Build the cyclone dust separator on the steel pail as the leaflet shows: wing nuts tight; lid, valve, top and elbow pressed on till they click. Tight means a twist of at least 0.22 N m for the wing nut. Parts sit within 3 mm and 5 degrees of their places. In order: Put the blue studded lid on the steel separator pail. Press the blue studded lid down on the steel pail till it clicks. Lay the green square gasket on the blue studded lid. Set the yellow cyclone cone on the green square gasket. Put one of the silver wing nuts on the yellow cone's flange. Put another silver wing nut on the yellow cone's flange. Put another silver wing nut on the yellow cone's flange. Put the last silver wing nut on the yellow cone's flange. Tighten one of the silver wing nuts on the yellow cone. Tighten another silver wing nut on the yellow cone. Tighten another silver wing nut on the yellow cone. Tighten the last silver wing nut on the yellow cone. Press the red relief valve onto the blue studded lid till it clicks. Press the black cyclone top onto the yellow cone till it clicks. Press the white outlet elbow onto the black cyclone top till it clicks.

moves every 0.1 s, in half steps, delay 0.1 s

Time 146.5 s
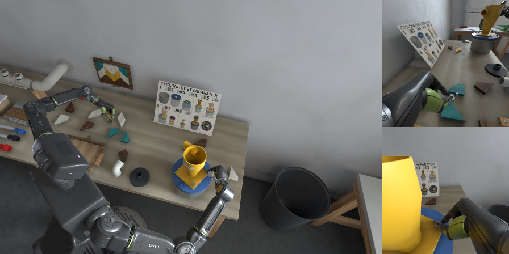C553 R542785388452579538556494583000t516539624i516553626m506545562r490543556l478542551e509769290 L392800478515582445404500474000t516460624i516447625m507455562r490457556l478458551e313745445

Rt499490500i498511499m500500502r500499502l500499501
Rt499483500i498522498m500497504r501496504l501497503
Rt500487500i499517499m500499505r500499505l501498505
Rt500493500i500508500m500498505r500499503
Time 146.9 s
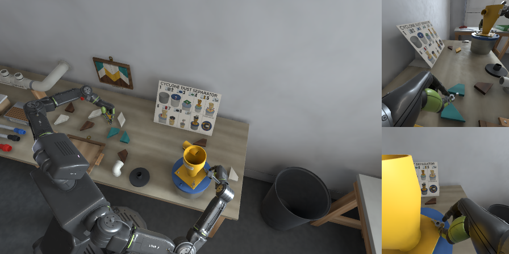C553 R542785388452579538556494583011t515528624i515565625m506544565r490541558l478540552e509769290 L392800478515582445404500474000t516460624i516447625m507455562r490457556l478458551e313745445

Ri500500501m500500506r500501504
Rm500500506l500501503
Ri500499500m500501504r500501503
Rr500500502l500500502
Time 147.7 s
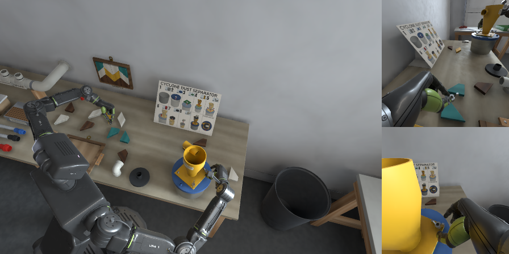C553 R542783388452579538556494583022t515521624i515573625m506543574r490541565l478540559e510769290 L392800478515582445404500474000t516460624i516447625m507455562r490457556l478458551e313745445

R502480493
R502486496r500500501
hold
hold
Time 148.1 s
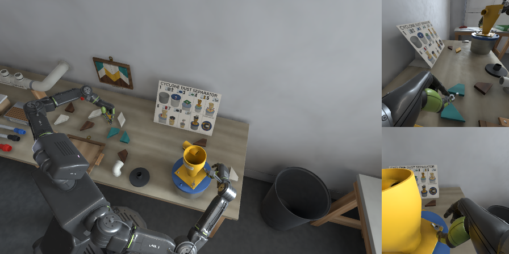C553 R543779387452579538556494583022t515521624i515573625m506543574r490540566l479540559e510767290 L392800478515582445404500474000t516460624i516447625m507455562r490457556l478458551e313745445

hold
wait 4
R499500498 L513494487
L530492474500498500500
L550488460500496500500
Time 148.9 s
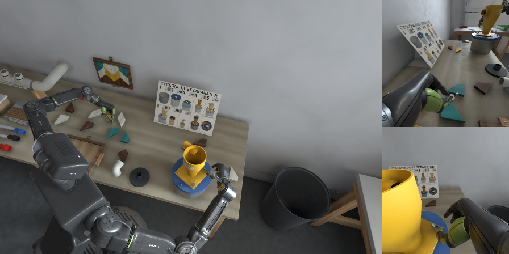C553 R543779387452579538556494583022t515521624i515573625m506543574r490540566l479540559e510767291 L393800478515582445404500474000t516460624i516447625m507455562r490457556l478458551e313745445

L564486449502494499500
L575484441502492499500
L579482435499492498500
L580482434499492498500
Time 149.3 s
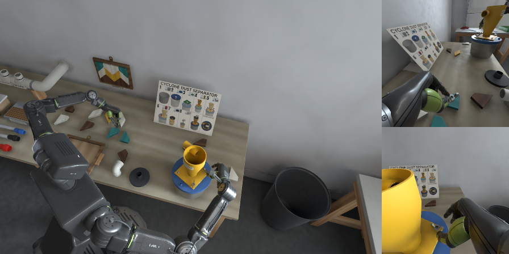C553 R543779387452579538556494583022t515521624i515573625m506543574r490540566l479540559e510767291 L406798468518582446405500470000t516460624i516447625m507455562r490457556l478458551e313745445

L580482437502492499500
L582482436502494499500
L582482436500494497500
L582482436499492498500e545512525
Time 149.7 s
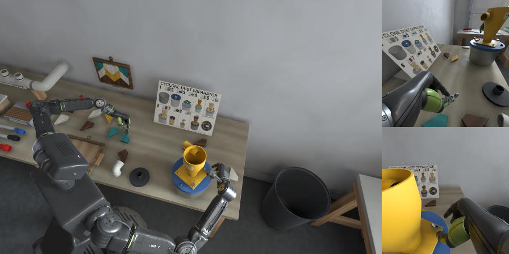C553 R543779387452579538556494583022t515521624i515573625m506543574r490540566l479540559e510767291 L424794454521582447406501465000t516460624i516447625m507455562r490457556l478458551e319748448

L582482436499492498500t502480491i504520491e555510528
L582482436500492497500
L579484435500492500500
L580482434499490498500
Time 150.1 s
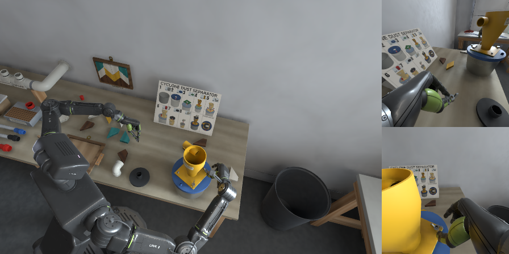C553 R543779387452579538556494583022t515521624i515573625m506543574r490540566l479540559e510767291 L442791440524582448408502460000t515460624i516447626m507455562r490457556l478458551e330751454

L580482437500490497500
L579484435500488497500
L579482435500484497500
L578482434500480497500
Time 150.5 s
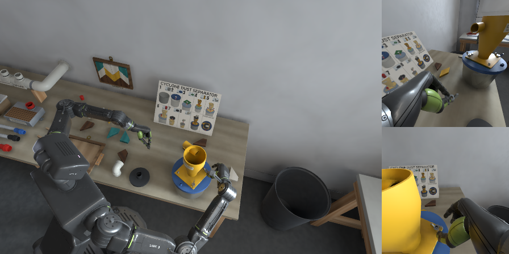C553 R543779387452579538556494583022t515521624i515573625m506543574r490540566l479540559e510767290 L459788427529582450411503454000t515460624i516447626m507455562r490457556l478458551e348754459

R496496498 L576482435500476497500e613516495
L575480433502474496500
L575480431502470496500
L574482432502468496500
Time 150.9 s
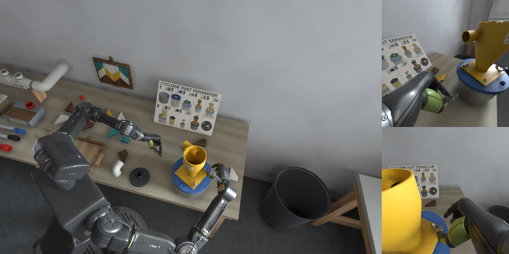C553 R543779387452579538556494583022t515521624i515573625m506543574r490540566l479540559e510767290 L477784412538581456420505440000t515460624i516447626m507455562r490457556l478458551e372758458

L570484434502466496500
L561484439502466496500e618504443
L552486446502470496500e601494444
L537488460502478496500
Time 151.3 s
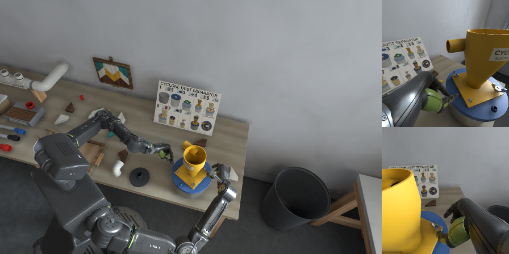C553 R543779387452579538556494583022t515521624i515573625m506543574r490540566l479540559e510767290 L493781399549581467437508423000t515460624i516447626m507455562r490457556l478458551e399761448

L521492475503484498500
L509494488
hold
L498498501499498498500
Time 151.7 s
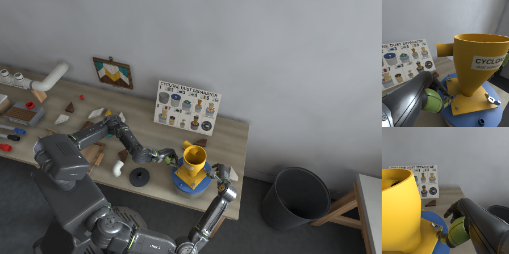C553 R543779387452579538556494583022t515521624i515573625m506543574r490540566l479540559e510767290 L499779393554580475447510416000t515460624i516447626m507455562r490457556l478458551e410760441

hold
L497498500500500500500
hold
L498498497
R497498500 L496498485
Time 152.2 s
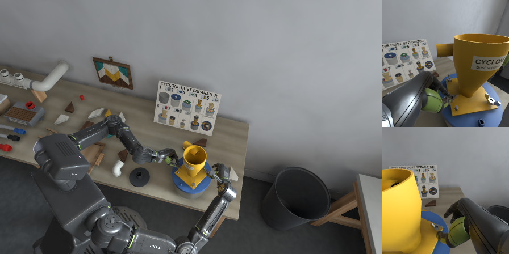C553 R543779387452579538556494583022t515521624i515573625m506543574r490540566l479540559e510767290 L499779393555580475447510416000t515460624i516447626m507455562r490457556l478458551e410761440

L497500474
L499506476
L498512484
L497510492
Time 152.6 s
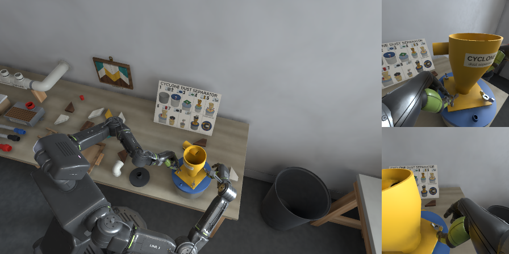C553 R543779387452579538556494583022t515521624i515573625m506543574r490540566l479540559e510767290 L499780389555580475447510416000t515460624i516447626m507455562r490457556l478458551e412761438

hold
hold
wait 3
L496498501
L494498502
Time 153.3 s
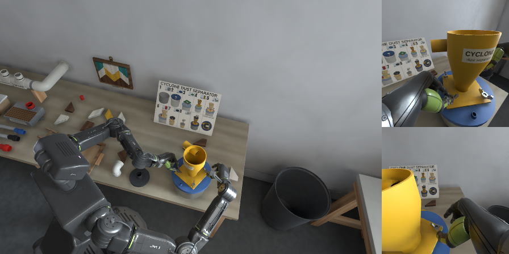C553 R543779387452579538556494583022t515521624i515573625m506543574r490540566l479540559e510767290 L499781388555580475447510416000t515460624i516447626m507455562r490457556l478458551e413762438

hold
Lt504481492
hold
hold
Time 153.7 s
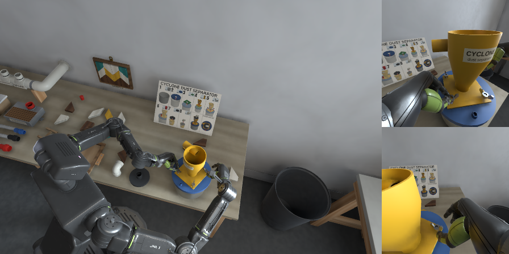C553 R543779387452579538556494583022t515521624i515573625m506543574r490540566l479540559e510767290 L499781388555580475447510416000t515460624i516447626m507455562r490457556l478458551e412762438

L499498498
L500500500
L500502500
L497504500
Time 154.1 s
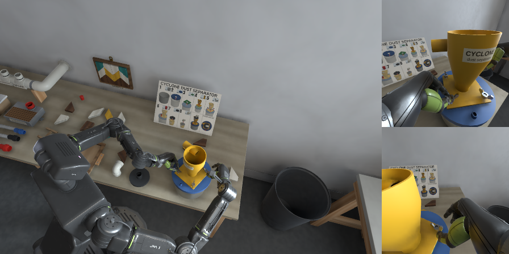C553 R543779387452579538556494583022t515521624i515573625m506543574r490540566l479540559e510767290 L499782388555580475447510416000t516460624i516447626m507455562r490457556l478458551e412762438

L497504500
L496502501
L497504500
L497504500
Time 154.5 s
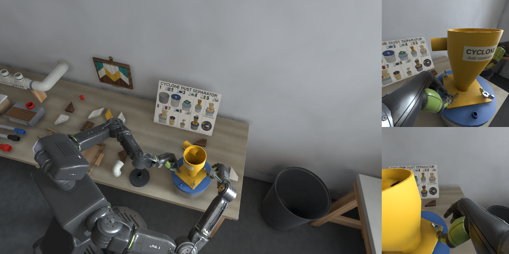C553 R543779387452579538556494583022t515521624i515573625m506543574r490540566l479540559e510767290 L499783388555580475447510416000t516460624i516447626m507455562r490457556l478458551e412763438

L499504498
L499506498
hold
hold
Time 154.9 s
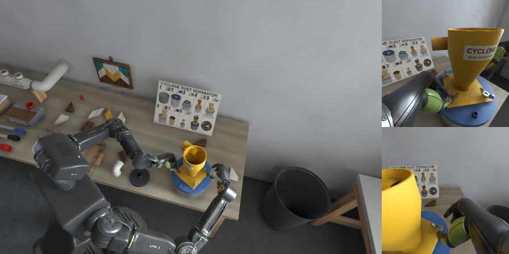C553 R543779387452579538556494583022t515521624i515573625m506543574r490540566l479540559e510767290 L499783388555580475447510416000t516459623i516447626m507455562r490457556l478458551e412763438

hold
L499498498e503492500
L499492498
L499488498
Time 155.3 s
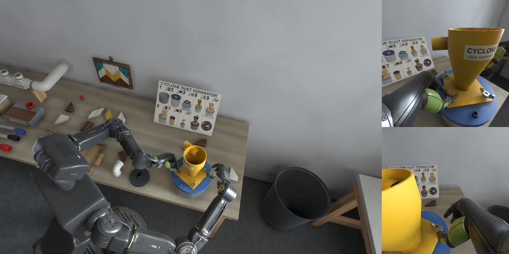C553 R543779387452579538556494583022t515521624i515573625m506543574r490540566l479540559e510767290 L499783388555580475447510416000t516460624i516447626m507455562r490457556l478458551e412763438

L497486500
hold
L496494501
hold
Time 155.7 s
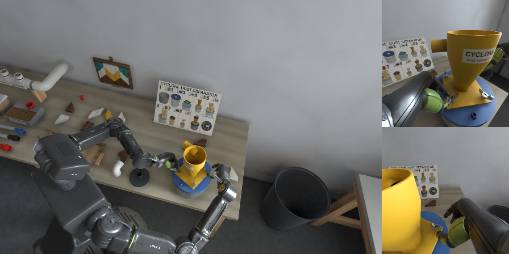C553 R543779387452579538556494583022t515521624i515573625m506543574r490540566l479540559e510767290 L499781388555580475447510416000t516460623i516447626m507455562r490457556l478458551e413762438

hold
L496498498i504522490
L495500497
L493504498
L496506501
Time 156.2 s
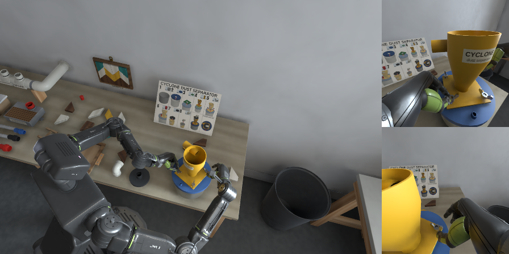C553 R543779387452579538556494583022t515521624i515573625m506543574r490540566l479540559e510767290 L499781388555580475447510416000t516460623i517447626m507455562r490457556l478458551e413762438

L498506501
L497504500
L497502500
L497504500
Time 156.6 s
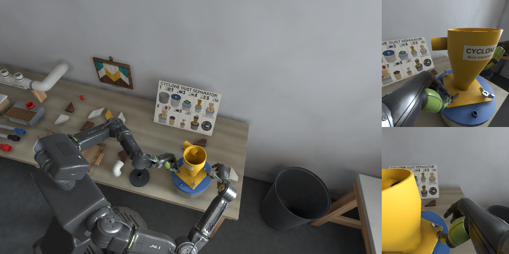C553 R543779387452579538556494583022t515521624i515573625m506543574r490540566l479540559e510767290 L499783388555580475447510416000t516459623i517447626m507455562r490457556l478458551e412763438

L497504500
L497502500
hold
hold
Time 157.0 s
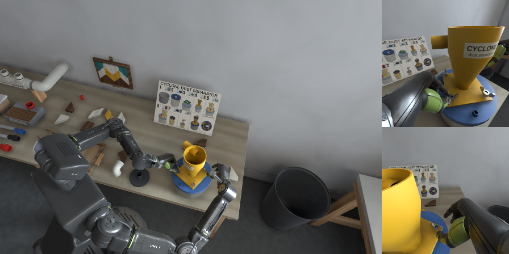C553 R543779387452579538556494583022t515521624i515573625m506543574r490540566l479540559e510767290 L499784388555580475447510416000t516459623i517447626m507455562r490457556l478458551e412763438

Lt501491497i501512496
Lt499500500i500501500
Lt500502500i500498500
Lt500504500i500496500
Lt500511500i499489499m500500502r500501502l500501501
Lt500519500i499480498m500503504r500500504l500502505
Lt500514500i499486499m500502508r500501504l500501504
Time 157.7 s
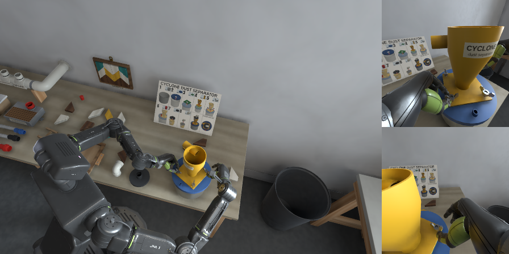C553 R543779387452579538556494583022t515521624i515573625m506543574r490540566l479540559e510767290 L499784388555580475447510416002t515465624i516441626m507455563r490457556l478458551e412763438

Lm500500506r500503504l501502504
Li500500501m500500506r500502504l501501504
Lt500500501m500500504r500501505l501501504
Li500501500
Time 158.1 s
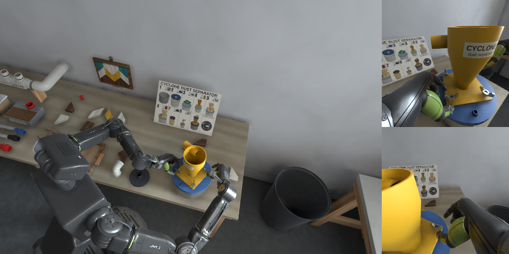C553 R543779387452579538556494583022t515521624i515573625m506543574r490540566l479540559e510767290 L499784388555580475447510416022t515479624i515427625m507456571r490460562l479461556e412764438

hold
L496490501r500500501l500500501
L493478501
L491470502
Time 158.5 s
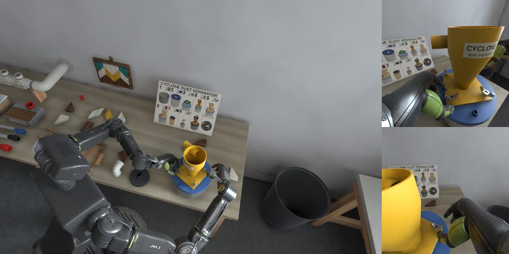C553 R543779387452579538556494583022t515521624i515573625m506543574r490540566l479540559e510767290 L499783388555580475447510416021t515478625i515428625m507457574r490460566l479461559e412763438

L491472502
L492480503
L494488502
hold
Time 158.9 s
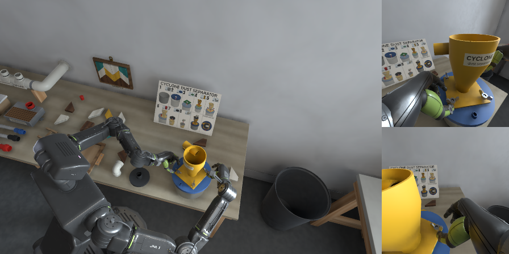C553 R543779387452579538556494583022t515521624i515573625m506543574r490540566l479540559e510767290 L498778388555580475447510416021t515478625i515428625m507457574r490460566l479461560e412761438

hold
hold
R505492503500494503500 L492480496498502497500t500496499i500502500e496488508
R512488509501486507500t500498500i500501500 L484460492495506494500t500491498i500507499m500500499r500500498l500499498
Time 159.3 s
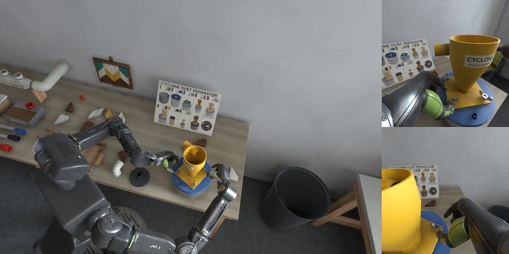C553 R543779387451579538555494583022t515521624i515573625m506543574r490540566l479540559e510767290 L497778388555580475447510416021t515478625i515428625m507457574r490460566l479461560e412761439

R516484520501476512500 L477436490491510489500t500496500i500504500m500500501r500500501l500499500
R515486532500472513500i500501500 L472420487487512487500t500498500i500503500m499500500r500499500
R500494548499476511500 L475406484483516485500t501492498i501508498m500500498r500500498l501500499e487480516
R486504560499484508500 L482402481481520482500t500497500i500503500m500500501r500501500l500501500e485478517
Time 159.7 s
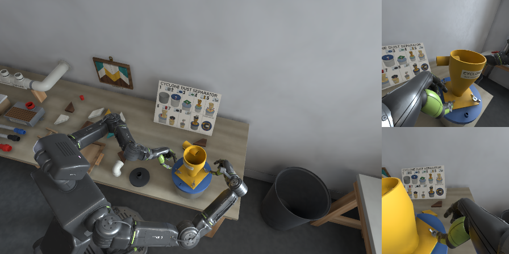C553 R547776392439574528540498591024t515519624i515574625m506543574r490540566l479540559e512762305 L493763385559573465442508419012t515472624i516433625m506457573r490459566l478460559e410757441

R483510549498490504500 L491404479478522482500i499502501r500500501e490484510
R486508531 L501412479475520481500t499501501l500500501e492494509
R491502515 L511420479475522481500t500501500
R495498504 L517426479475522481500t500493499i501507498m500500498r500500499l501499499
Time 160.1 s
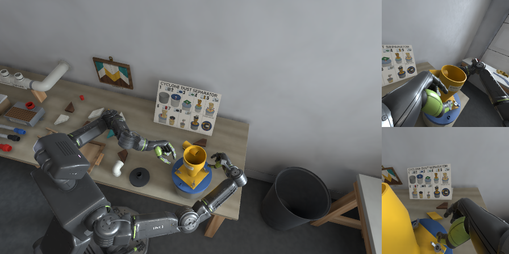C553 R544778401435572523534500594024t515519624i515574625m506544574r490540566l479540559e512759318 L493743380560557445431503428008t515469624i515436626m506457574r490460566l478461559e408754444

L521432481474522483500t500498501i500502500m500499500r500501500l501500500
L526436482472520481500t500495499i501507498m500500499r500500499
L530440484472520481500t500502501i500498501m500500501r500500501l500500501
L532442482474522483500
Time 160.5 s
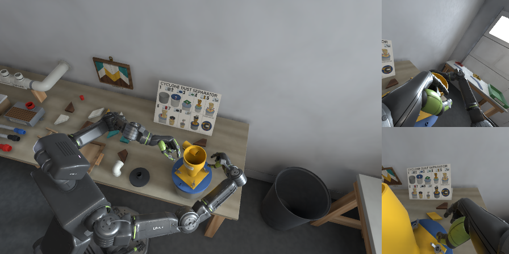C553 R544778401435572524535500594024t515519624i515574625m506544574r490540566l479540559e512759319 L498728375556537426420500440001t515465624i516442624m507457574r490460566l479461559e409756442

L535442483472522484500
L536446482472520484500
L548456480474520483500e531508468
L561470477475520484500e534504463
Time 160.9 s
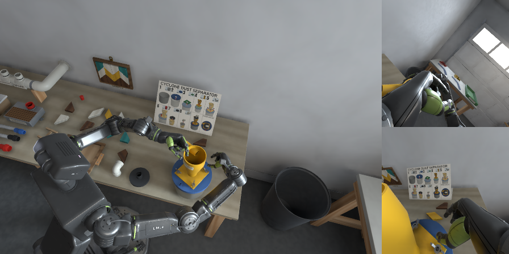C553 R544778401435572524535500594024t515519624i515574625m506544574r490540566l479540559e512759319 L507716371546515412411499454005t515468625i516439626m507457574r490460567l479461560e414758437

L575502479481514489500e536496462
L583532483487508493500e529482472
L573554489493504495500e519482482
L555558495e513484487
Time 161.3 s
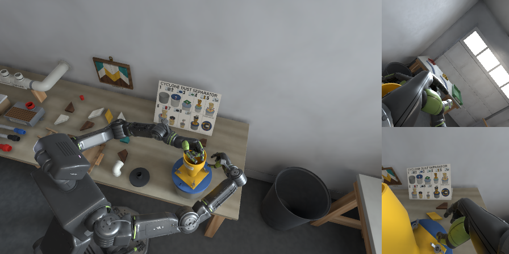C553 R544779401435572524535500594024t515519624i515574625m506544574r490540566l479540559e512759319 L523718366537501407407500463005t515468625i516439626m507457574r490460567l479461560e421757430

L529548498e505488496
L507534499e497492505
L498520501498500501500e496488508
L496506501
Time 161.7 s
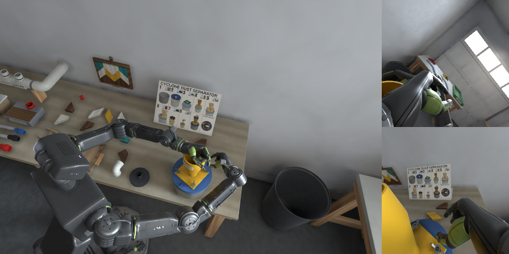C553 R544779401435572524535500594024t515519624i515574625m506544574r490540566l479540559e512759318 L529728365537500407407500463005t515468625i516439626m507457574r490460567l479461560e422754430

hold
hold
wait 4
R494496502 L493496498
hold
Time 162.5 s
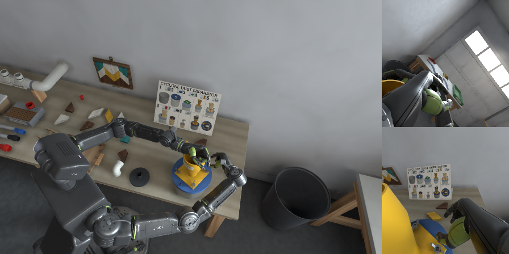C553 R544778401435572524535500594024t515519624i515574625m506544574r490540566l479540559e512759318 L529728366537500407407500463005t515468625i516439626m507457574r490460567l479461560e422753430

R493496501
L494498499
hold
hold
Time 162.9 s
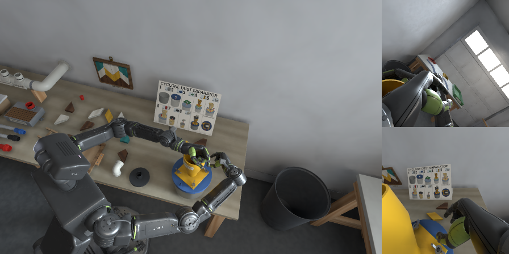C553 R544778401435572524535500594024t515519624i515574625m506544574r490540566l479540559e512759318 L529728365537500407407500464005t515468625i516439626m507457574r490460567l479461560e422753431

L496502498
L496508498
L494512499
L494512499
